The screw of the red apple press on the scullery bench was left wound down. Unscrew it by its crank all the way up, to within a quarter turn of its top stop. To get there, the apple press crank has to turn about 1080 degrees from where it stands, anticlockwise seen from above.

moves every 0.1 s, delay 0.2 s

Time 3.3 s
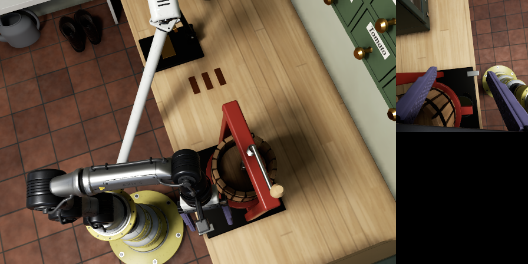C572 R504727264522591464403517485080e419683279

hold
R500495500499497500500
R501486500498493499500
R503477501496489498500
R504471502495486498500
R504469502494484499500
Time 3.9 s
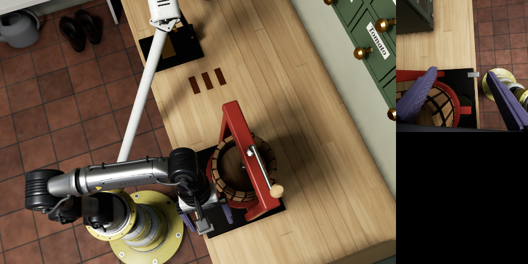C572 R505722264525590463404518477080e419683279

R505468502494484498500
R506467503494484498500
R507467505494483498500
R508468506494483498500
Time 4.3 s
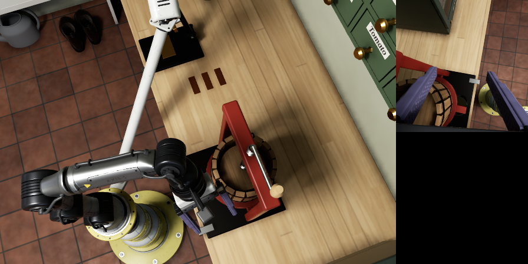C572 R507708265537585463413517454080e417683278

R509469506494484498500
R510470508494484498500
R511470509495484498500
R513471511495484498500
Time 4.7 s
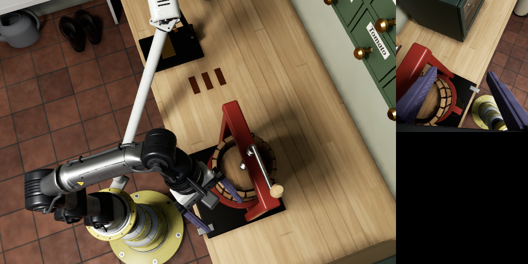C572 R510694268548581466428514432080e419682278

R515472512494483498500
R517475514494483498500
R519477516494484498500
R521481519494484498500
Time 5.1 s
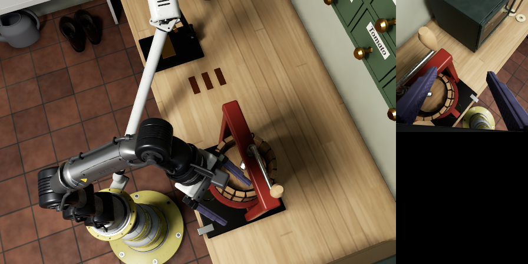C572 R516682273558577473448509415080e426682280

R522484520494484497500
R521488518495486498500
R516493515497489499500
R510497509498493499500
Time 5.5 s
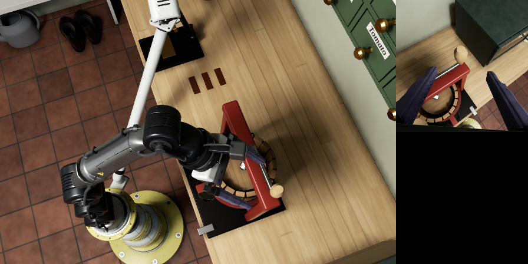C572 R525673282566573481471502404080e437683282

hold
hold
R501501498500500500470
R508507491500501500500
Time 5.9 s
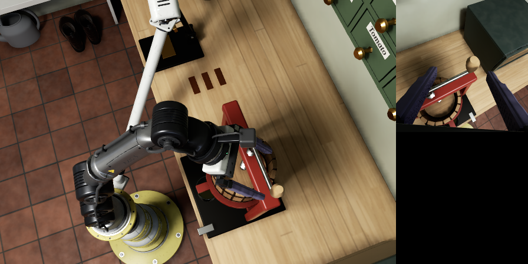C572 R529672285568572485479500402080e442685284

R515514484500502499500
R521521483500503499500
R524524486500503499500
R520520490
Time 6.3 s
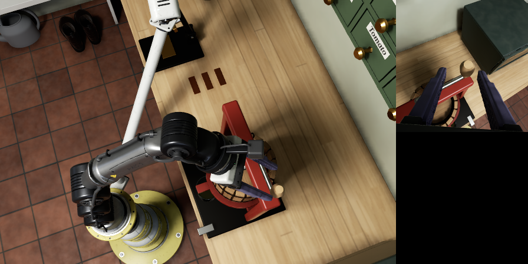C572 R533676280568571484477500403050e441684282

R512513495
R506506498
hold
hold
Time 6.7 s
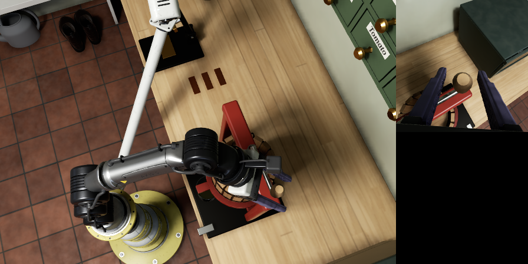C572 R541684277568571482475500403050e441684281

hold
R500500500500500500473
hold
hold
hold
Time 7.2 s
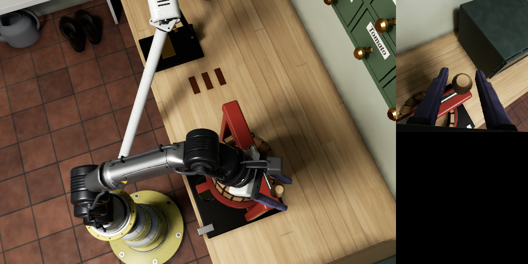C572 R541684277568571482475500403036e441684281

hold
R500500501500500500494
R503500502
R508500504500499499500
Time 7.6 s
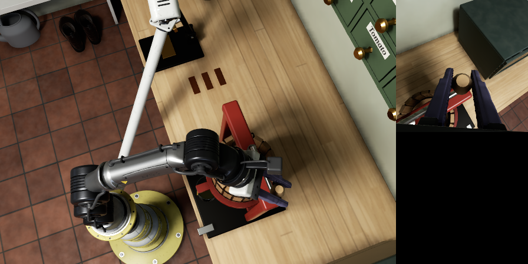C572 R541684276568571482475500403028e441684281

R515500508500498498500
R524500512499497497500
R529500519499496497500
R531500526499495496506
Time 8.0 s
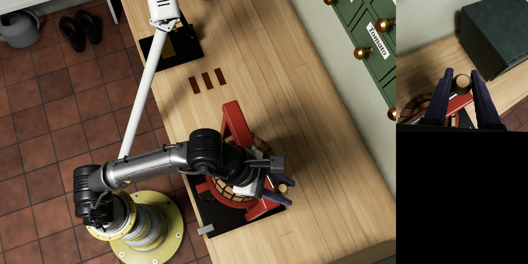C572 R544684278570570483476500403028e442685281

R531499537500493495504
R528499548500492496500
R519500558500490497500
R507500559500491497506
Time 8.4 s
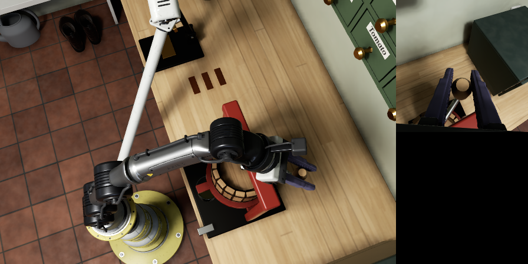C572 R557684287575565488484499401027e452687284

R497500556500490498500
R488500553500490500504
R479500549501489501500
R469499543500490502500
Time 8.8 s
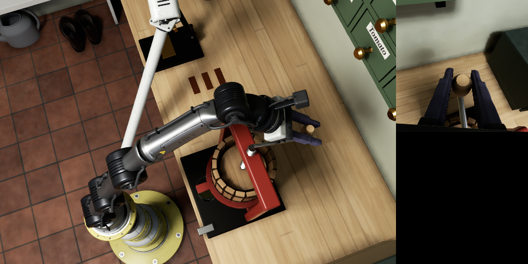C572 R559683311578563500500500400028e458691292

R462499535500491503500
R455499526500492504506
R449499516500493505504
R447499505499495505500
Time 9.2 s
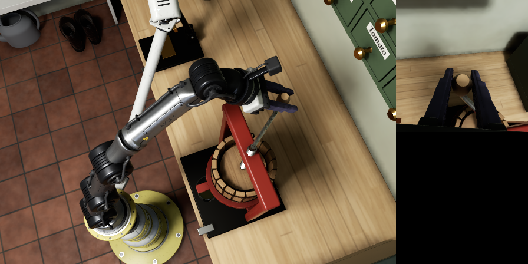C572 R545684329575565512516500401028e450688294

R447499495499496506500
R448499486499498506500
R451499477499500506500
R455499470498504505506
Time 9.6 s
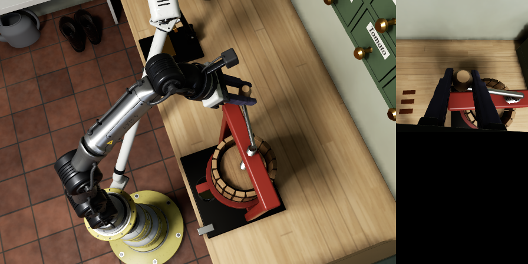C572 R523684331568571517525500403028e434684288

R461498463498507505500
R468498459499508505504
R478498454500512503500
R488498450500515502500
